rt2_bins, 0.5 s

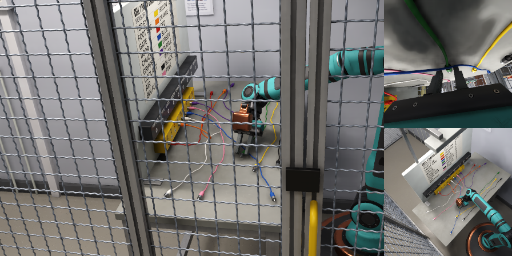R 495 193 17, -11 72 -68, -99 -15 0, 27. Camera -253 1452 901, 54 -70 -47, -82 -57 -9

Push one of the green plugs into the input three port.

0 129 126 128 128 128 128 255
